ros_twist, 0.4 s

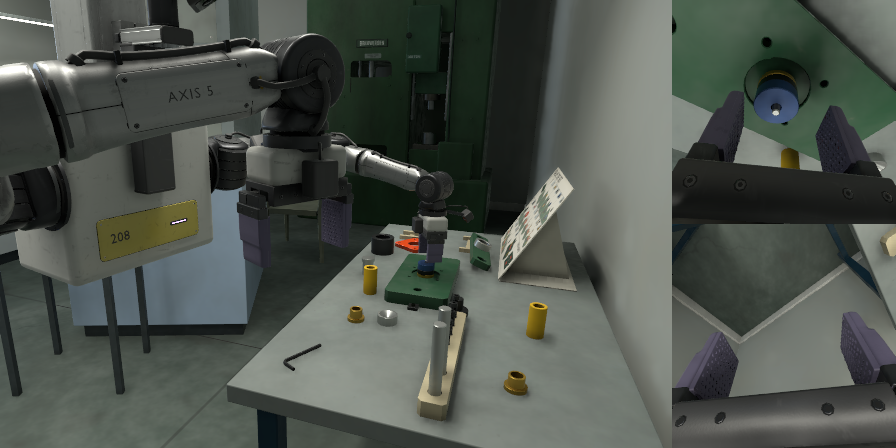R 504 -125 1138, 0 0 -100, 30 96 0, 94. L 402 588 909, 0 0 -100, 60 -80 0, 66. Base. Camera 791 -517 1288, -50 82 -26, 85 52 1

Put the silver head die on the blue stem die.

right_twist: {linear: {x: 0.000, y: 0.000, z: 0.000}, angular: {x: 0.00, y: 0.00, z: 0.00}}
right_gripper: {position: 0.094}
left_twist: {linear: {x: 0.009, y: -0.204, z: 0.020}, angular: {x: 0.00, y: 0.00, z: 0.00}}
left_gripper: {position: 0.066}
cmd_vel: {linear: {x: 0.000, y: 0.000}, angular: {z: 0.000}}
